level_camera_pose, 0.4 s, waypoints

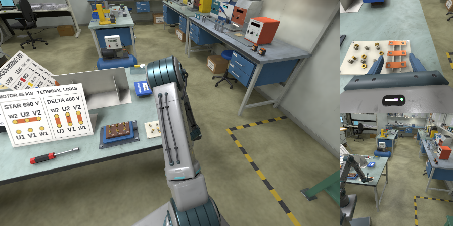R 38 684 638, -27 59 76, 94 -1 34, 70. Base. Camera 722, 0 68 73, 100 0 0
R510671410473559576594499534070 B500500500

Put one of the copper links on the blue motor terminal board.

R509676408473560575594499534070
